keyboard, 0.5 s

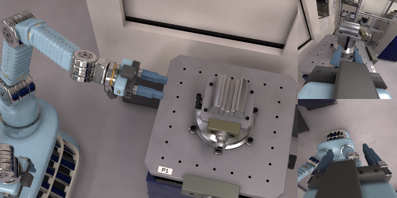R -405 1344 384, 0 100 0, -24 0 -97, 94. L -14 1210 623, 96 14 -24, -24 -3 -97, 38. Camera 1405, -4 90 44, 100 4 0

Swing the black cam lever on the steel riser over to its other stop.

L> a1 r2
